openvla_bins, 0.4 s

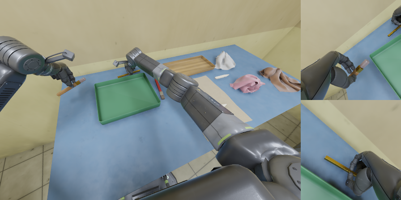R -150 -185 744, -4 58 81, -45 -73 51, 0, tips 18 36 105, 21 55 108, 6 44 72, -10 40 64, -21 39 58. L -371 -78 483, -3 60 80, 38 74 -55, 9, tips 15 -34 124, 23 -60 125, 6 -58 125, -10 -43 56, -22 -41 51. Base. Camera 487, 4 -60 -80

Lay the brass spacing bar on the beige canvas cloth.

128 127 126 128 128 128 1 128 130 128 128 128 128 128 128 125 128 128 125 128 128 126 128 128 128 128 128 128 0 128 128 128 128 128 128 128 128 128 128 128 128 128 128 128 128 128 128
